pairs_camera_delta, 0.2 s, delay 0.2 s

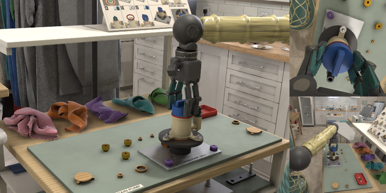R 114 31 1157, -3 95 30, -60 -26 76, 60. Camera 533, 3 -95 -30

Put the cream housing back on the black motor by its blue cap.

position x=+1 y=+0 z=+0 rotation rx=+0.0 ry=+0.0 rz=+0.1 grip=+20
